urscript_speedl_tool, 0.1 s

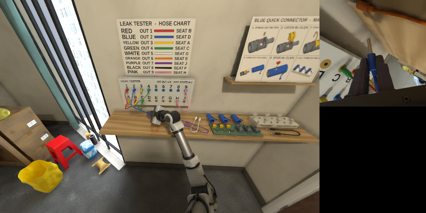R -74 435 587, -63 39 67, -26 71 -65, 13. Base. Camera 1364, 0 54 84, 100 0 0

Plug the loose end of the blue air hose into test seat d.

speedl(in_tool([-0.021, -0.079, -0.017, 0.60, -0.25, -1.03]), a=5)
rq_move(254)
set_base([0.000, 0.000, 0.00])
